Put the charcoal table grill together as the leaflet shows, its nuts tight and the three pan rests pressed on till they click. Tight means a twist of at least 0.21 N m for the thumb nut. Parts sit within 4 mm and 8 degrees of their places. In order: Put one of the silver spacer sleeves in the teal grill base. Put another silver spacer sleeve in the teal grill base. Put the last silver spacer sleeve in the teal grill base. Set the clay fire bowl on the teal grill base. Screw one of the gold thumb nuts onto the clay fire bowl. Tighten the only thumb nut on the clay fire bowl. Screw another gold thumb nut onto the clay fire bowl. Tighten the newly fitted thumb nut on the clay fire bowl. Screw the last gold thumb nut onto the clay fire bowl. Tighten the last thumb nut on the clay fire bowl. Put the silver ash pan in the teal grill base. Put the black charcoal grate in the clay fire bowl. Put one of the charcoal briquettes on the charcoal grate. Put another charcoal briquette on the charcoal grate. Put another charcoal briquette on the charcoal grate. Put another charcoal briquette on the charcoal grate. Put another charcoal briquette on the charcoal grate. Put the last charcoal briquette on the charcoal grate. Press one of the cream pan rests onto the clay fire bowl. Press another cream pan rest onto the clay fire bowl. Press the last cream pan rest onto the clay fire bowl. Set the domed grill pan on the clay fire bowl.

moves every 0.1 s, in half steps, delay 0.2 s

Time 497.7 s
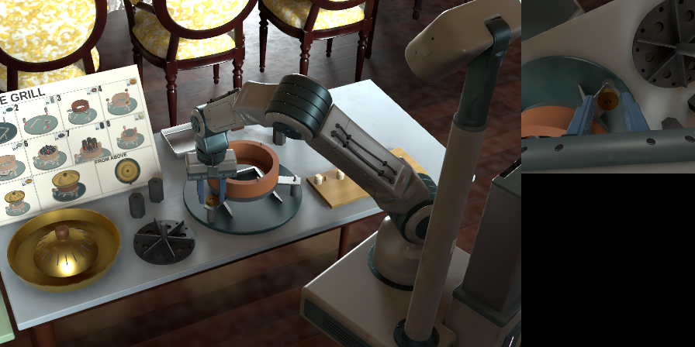C539 R481792590500600500404500473036e524683532

R500500500502396499500
R501498502502396499500
R500498500499396498500
R500500500499394498500e515488531
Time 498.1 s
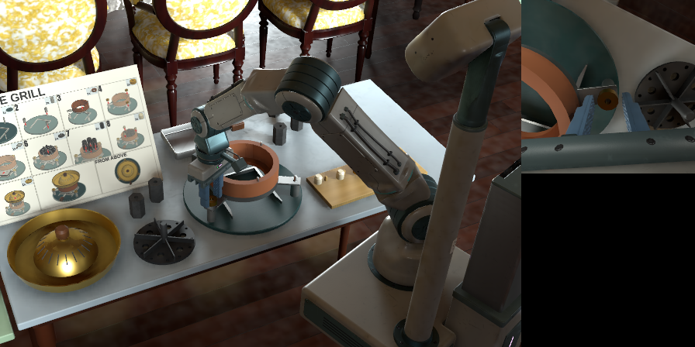C539 R482791590500600500449501414036e529679539

R500500500500394500500
R502500499500396500500
R500500500500396500500
R500500500500396500500e512494526
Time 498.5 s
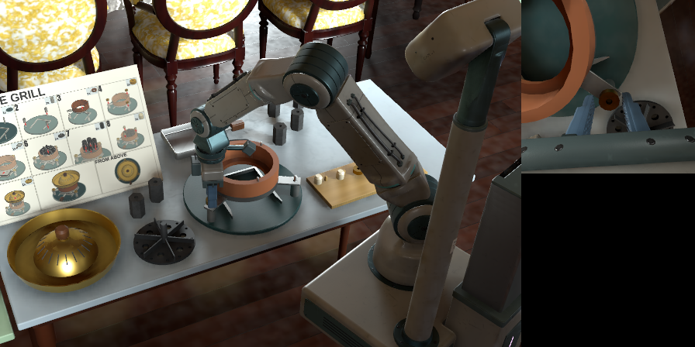C539 R482791590501600501522501403036e532676546

R497500499500398500500
R499498498500408500500
R501498502500424500500
R501500502500454500500
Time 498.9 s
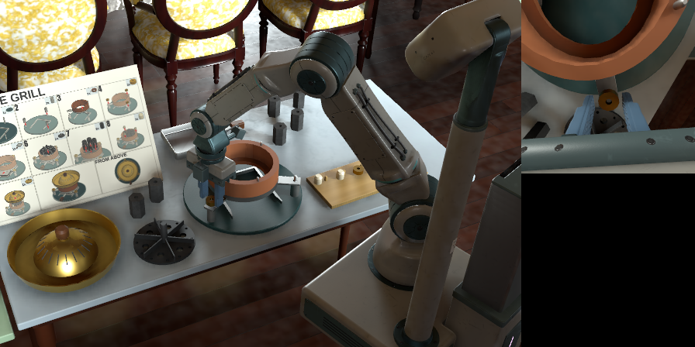C539 R481791590500600501583500444036e535674552

hold
hold
hold
R502502499
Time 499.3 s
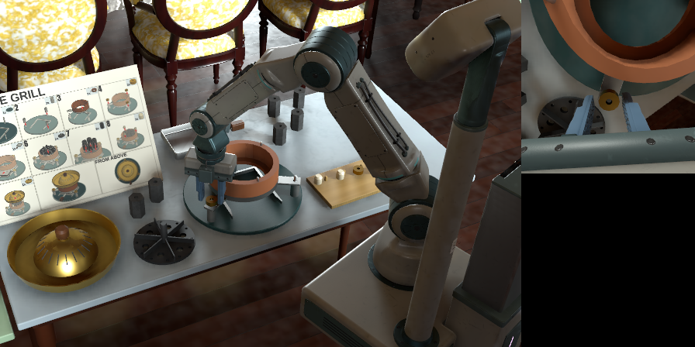C539 R481791590500600501597500477036e536674555

R502506499
R502508499
R503508501
R502506499
hold
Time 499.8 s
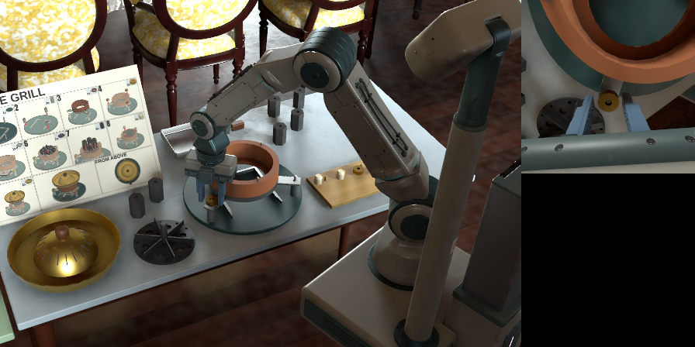C539 R481792590500600501597500477036e536674555

hold
R500500500500500500464
hold
hold
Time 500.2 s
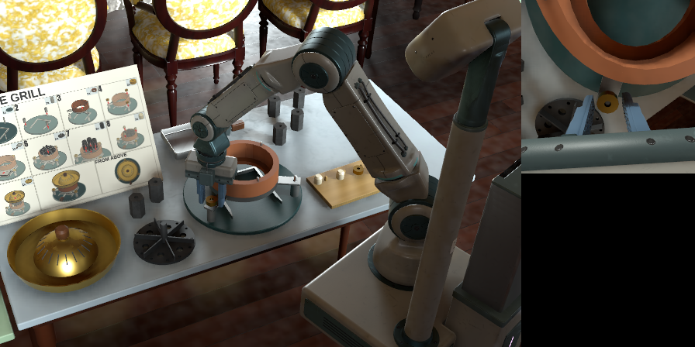C539 R482793590500600501597500477036e536674556

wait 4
R501500502500504500500
R501502502500530500500
R501502502500562500500
R501502502500590500500e485506469
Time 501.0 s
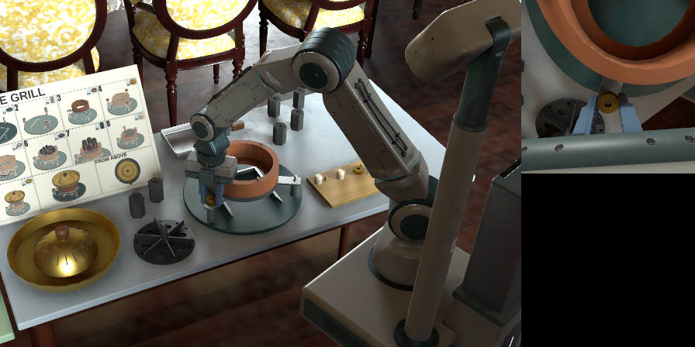C539 R482793590500600501597500476025e536674556

R503500501500604500500
R503502501500610500500
R503502501500612500500
R503502501500614500500e481512462
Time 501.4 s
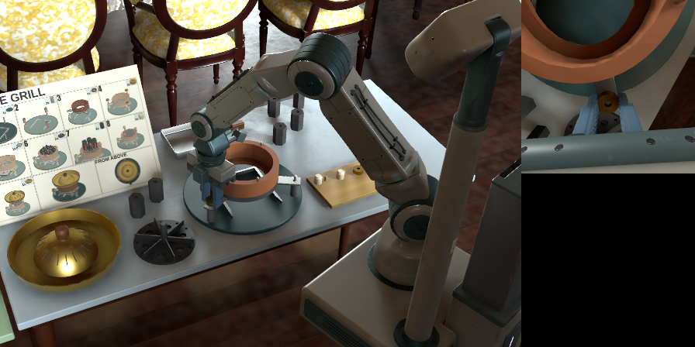C539 R482793590500600501568501427025e533675550

R500502500500612500500
R503502501500612500500
R503502501500612500500e480518461
R503502501500612500500
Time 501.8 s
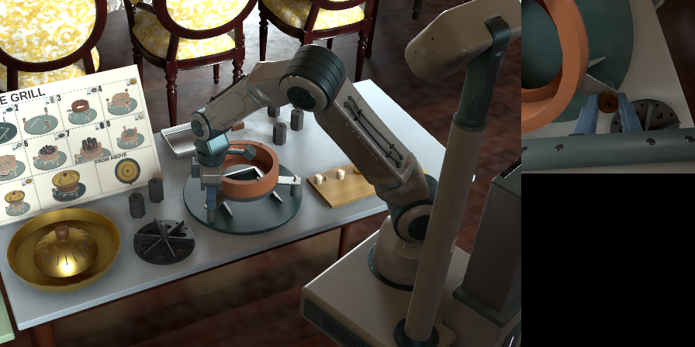C539 R482793590501600500495501400025e530677543

R502502499500612500500
R502502499500612500500
R502502499500612500500e479526459
R502502499500612500500
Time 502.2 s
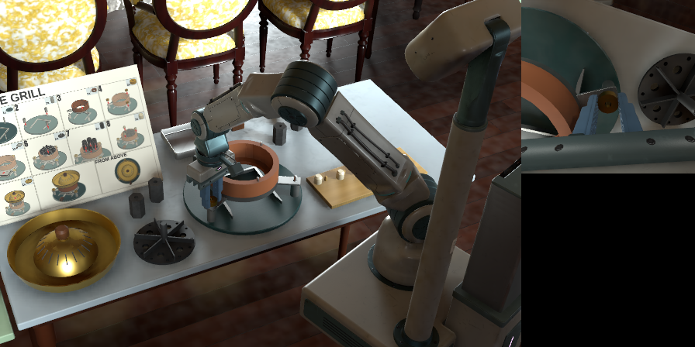C539 R482793590501600500431500427025e526681536

R502502499500612500500
R503502501500612500500e477532460
R503504501501612502500
R502502499501612502500
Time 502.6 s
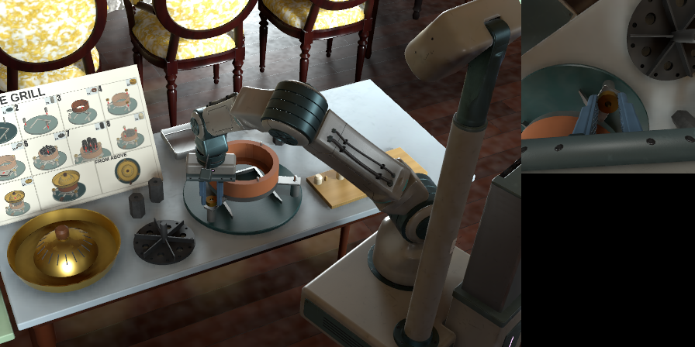C539 R481793590500600499400500509025e522686528

R502502499500610500500e479538463
R503502501500600500500
R503502501500582500500
R503502501500548500500
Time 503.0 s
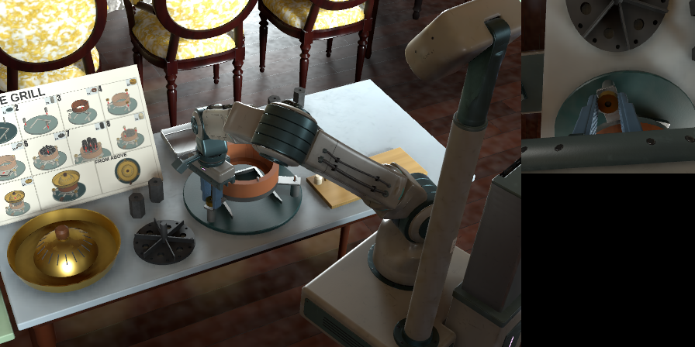C539 R481793590499600499437500578025e517693521

R503502501500518500500
hold
hold
R502502499500500500515
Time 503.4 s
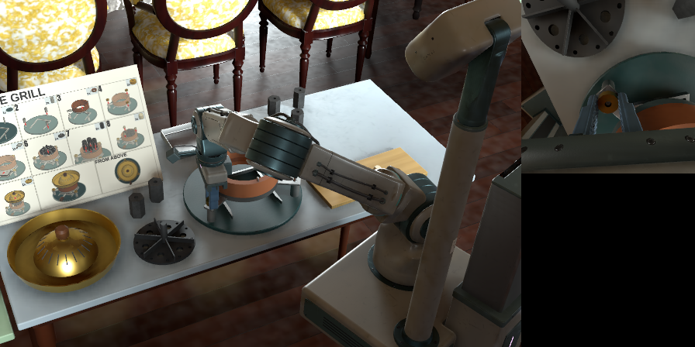C539 R481793590499600500471500596025e515697518

R502502499500500500511
hold
hold
R500500500500482500500
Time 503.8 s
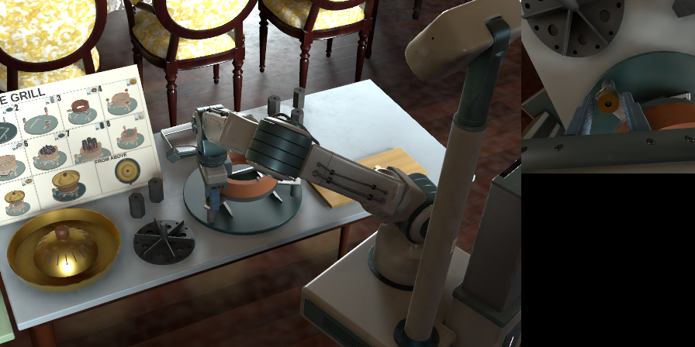C539 R481794590499600500472500596036e515697518

R500500500500454500500e506488510
R501498502500428500500
R500498500500410500500
R500498500500398500500e518468529
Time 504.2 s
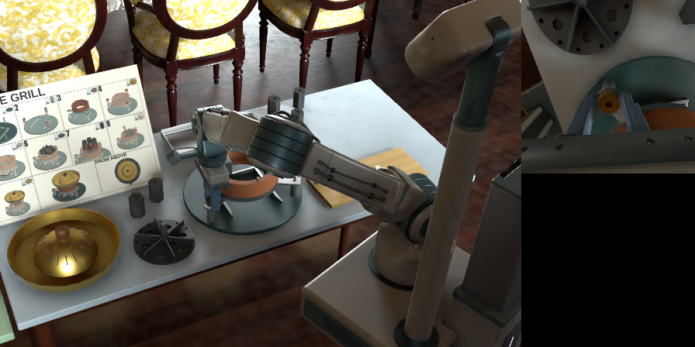C539 R482794590499600500458500591036e516696519

R500500500500394500500
R499500503500394500500
R499498503500396500500e519472533
R501498502502396499500
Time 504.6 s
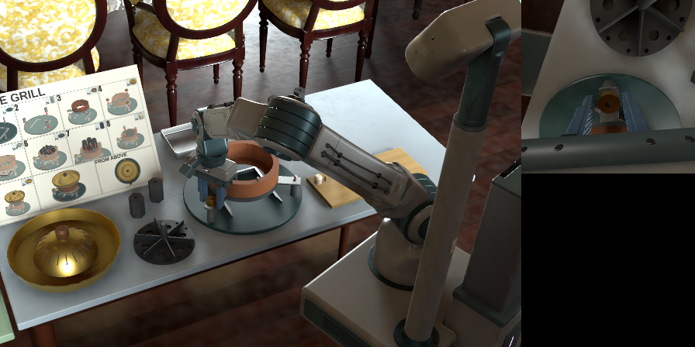C539 R482793590499600499414500551036e520689525

R501500497502396499500
R500500500500394500500
R500500500500394500500e517480534
R500500500500396500500
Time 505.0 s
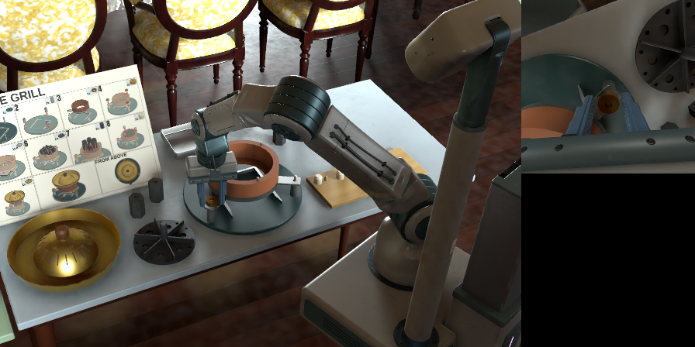C539 R482794590500600500405500469036e524684532

R502500499502396499500
R501498502500396500500
R500500500499394498500e513486532
R498500501501394497500
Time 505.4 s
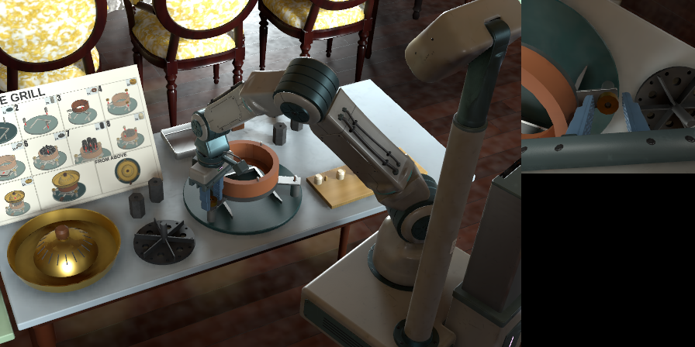C539 R482794590501600501453501412036e528679539

R500500500502396499500
R500498500500396500500
R503500501500396500500e516492530
R500500500500394500500
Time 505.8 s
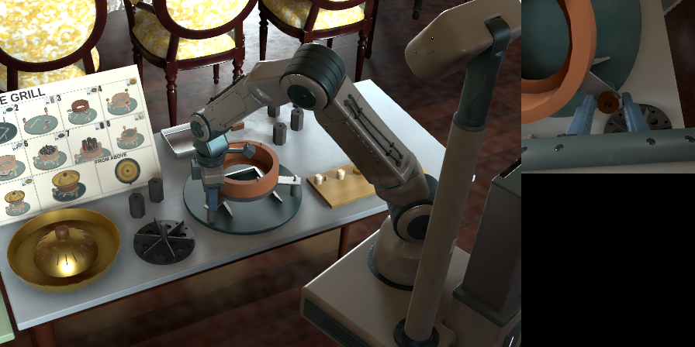C539 R482794590501600501527501404036e531676546

R502500499500394500500
R501500502500396500500
R500500500500396500500e510496527
R500500500500402500500
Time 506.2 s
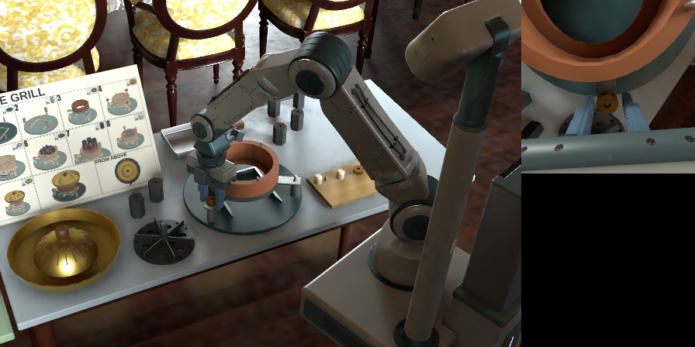C539 R482794590500600502586501449036e534675553

R500500500500414500500
R501500502500440500500
R500500500500470500500
hold
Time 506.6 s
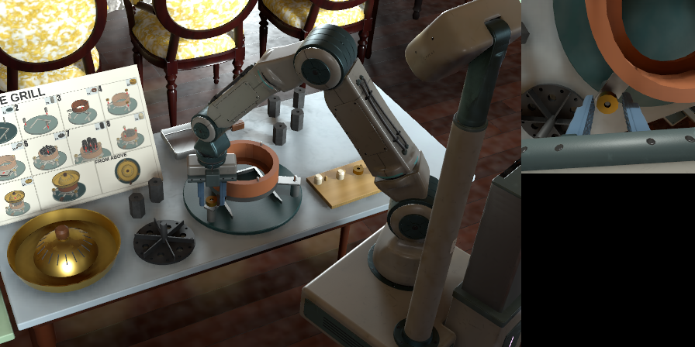C539 R482794590499600501599501516036e537674559

hold
hold
R500500500500502500464
hold
hold
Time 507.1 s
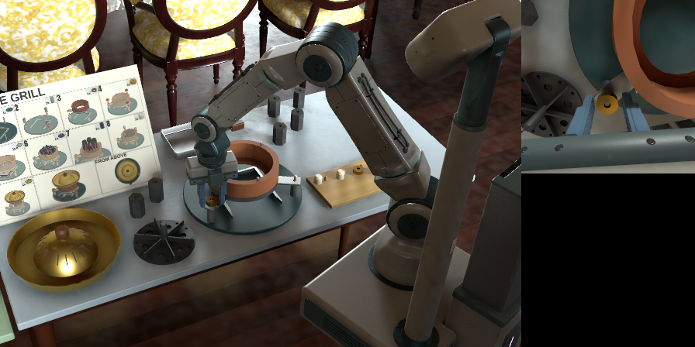C539 R482794590499600501596501529036e537674560

hold
R502500499500516500500
R502500499500544500500
R502500499500574500500
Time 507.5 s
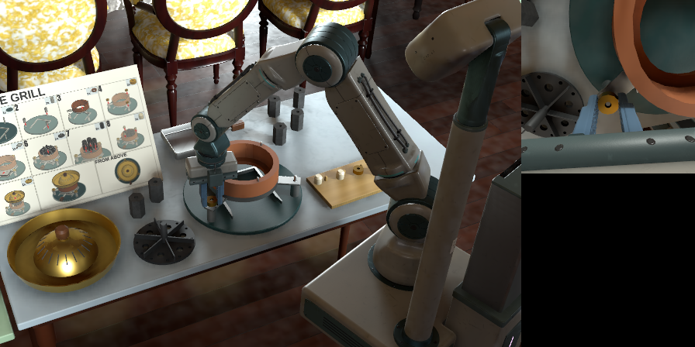C539 R481794590499600501596501528025e537674560

R502500499500596500500e485504469
R502500499500606500500
R502500499500608500500
R503500501498608501500e484508467
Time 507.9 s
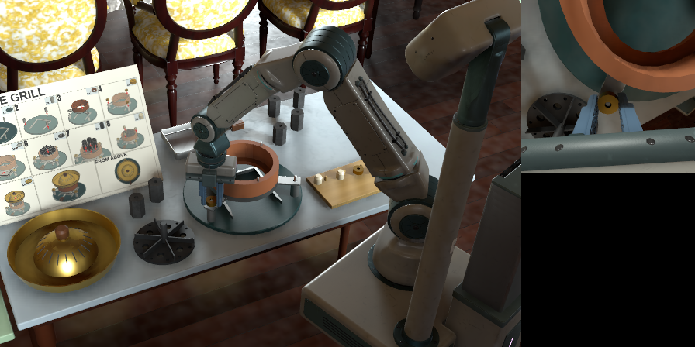C539 R482794590499600502598501482025e536674556

R503500501498608501500
R503500501500610500500
R502500499500610500500
R502500499500610500500e482514464
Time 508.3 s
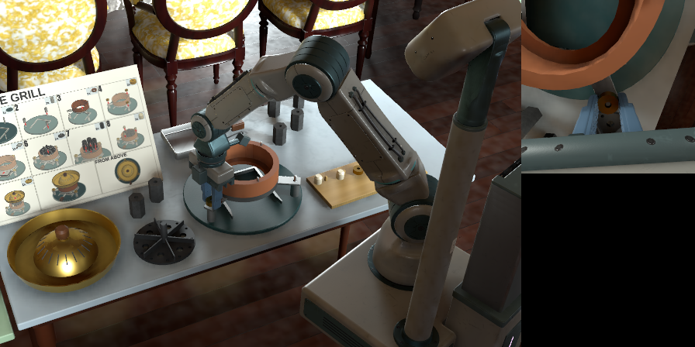C539 R482794590500600501557501418025e532676549

R501500502500608500500
R501500502500608500500
R501500502500608500500e481518462
R501500502500608500500
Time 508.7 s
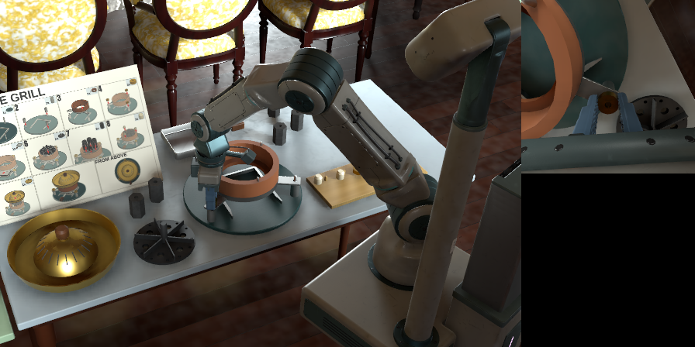C539 R482794590501600501483501402025e529678542

R501500502501608502500
R501500502501610502500e481522462
R503500501501610502500
R503500501501608502500e480528461
